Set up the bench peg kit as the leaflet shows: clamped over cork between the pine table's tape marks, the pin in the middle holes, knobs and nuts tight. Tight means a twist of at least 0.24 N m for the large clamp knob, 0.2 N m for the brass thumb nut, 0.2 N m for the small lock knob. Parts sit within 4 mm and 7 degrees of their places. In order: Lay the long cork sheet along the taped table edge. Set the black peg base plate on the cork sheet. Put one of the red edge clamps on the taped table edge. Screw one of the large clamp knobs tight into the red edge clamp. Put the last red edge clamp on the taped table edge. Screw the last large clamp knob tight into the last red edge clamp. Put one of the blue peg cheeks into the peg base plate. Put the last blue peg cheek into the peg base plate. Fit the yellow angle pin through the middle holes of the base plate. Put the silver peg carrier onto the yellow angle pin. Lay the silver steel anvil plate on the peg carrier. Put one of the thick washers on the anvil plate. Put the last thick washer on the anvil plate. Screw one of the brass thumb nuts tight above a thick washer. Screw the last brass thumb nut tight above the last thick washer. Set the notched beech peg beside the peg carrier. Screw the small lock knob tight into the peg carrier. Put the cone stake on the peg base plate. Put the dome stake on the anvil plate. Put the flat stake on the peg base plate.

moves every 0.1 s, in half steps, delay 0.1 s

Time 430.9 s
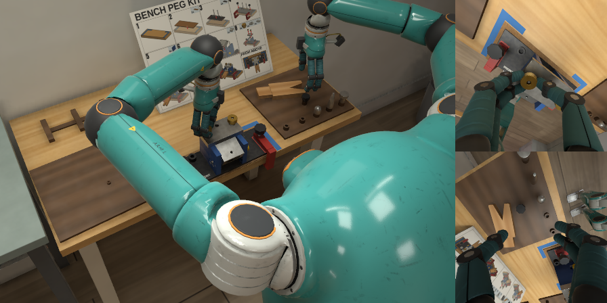C549 R560697493500600500518500402076t500453646i512546647m488546647e629641464 L493703444503600498546500589015t500515645i512481646m488485646e452637382

L493498500502560501500
L493498500502558501500
L492498501500558500500
L492498501500556500500i500517494m500515494
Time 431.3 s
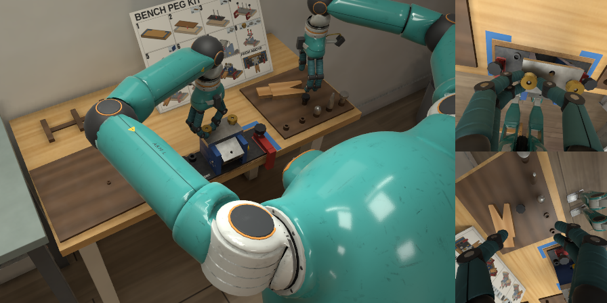C549 R560697493500600500518500402076t500453646i512546647m488546647e629641464 L493703443503600498581499559015t500515645i512481646m488485646e452637382

L492498501501556498500
L493498503501556498500
L493498503502556501500
L493498503502556501500
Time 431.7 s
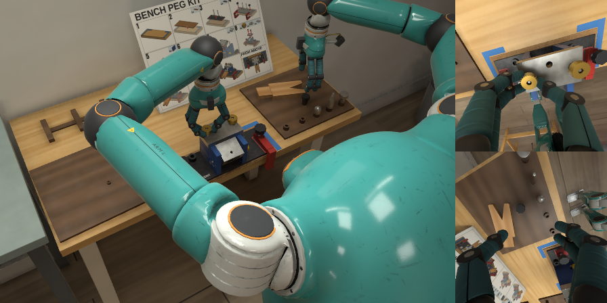C549 R560697493500600500518500402076t500453646i512546647m488546647e629641464 L493703443503600498598497520015t500515645i512481646m488485646e452637381

L492498504500558500500
L492498504501558498500
L495498504503558500500
L495498504503556500500
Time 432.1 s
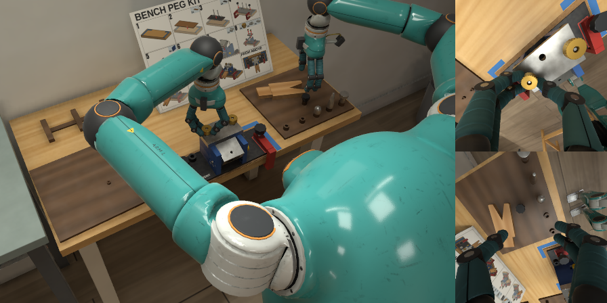C549 R560697493500600500518500402076t500453646i512546647m488546647e629641464 L493703443503600498598497482015t500516645i512482646m488485646e452637381

L495498504500540500500
L497498505500526500500m500513495
L500500503500490500500
hold
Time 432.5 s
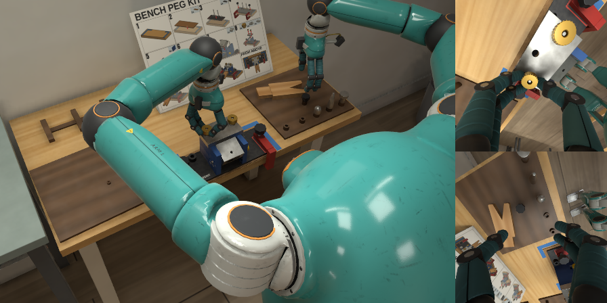C549 R560697493500600500518500402076t500453646i512546647m488546647e629641464 L492703442503600498588496453014t500516645i512481646m488487645e451637381

hold
L500500503
hold
L501500506t500472485i500524490m500516493
L504500508502500501500t500469482i500526488m500518491
L503500510503508500500
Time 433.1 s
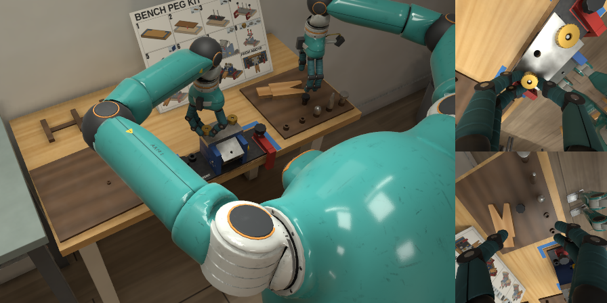C549 R560697493500600500518500402076t500453646i512546647m488546647e629641464 L492703442503600498591496460014t500515645i512481646m488488645e451638381

L503500510503524500500i500527488
L503500510503536500500
L503498510503542500500
L503498510501540498500
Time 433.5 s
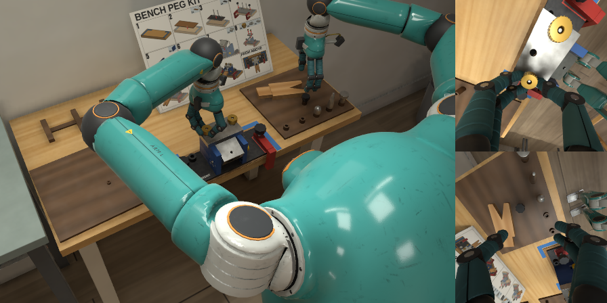C549 R560697493500600500518500402076t500453646i512546647m488546647e629641464 L492703442502600498582497442013t500515645i512481646m488489645e451638381

L506498509501530498500
L506498509501524498500i500527487m500516493
L506498509501524498500
L506498509503522500500
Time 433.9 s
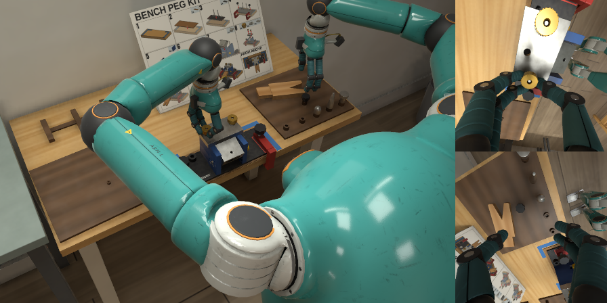C549 R560697493500600500518500402076t500453646i512546647m488546647e629641464 L492703442502600498567497426012t500515645i512481646m488490645e451638381

L507498510503522500500
L507498510501522498500
L509498509501524498500i500528487m500514493
L509498509501524498500
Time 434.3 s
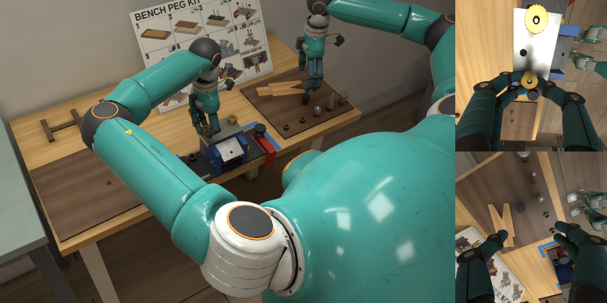C549 R560697493500600500518500402076t500453646i512546647m488546647e629641464 L492703442502600498555497417012t500515645i512481646m488490645e451638381

L509498509501522498500
L509498509503522500500
L507498507503524500500
L509498509501524498500
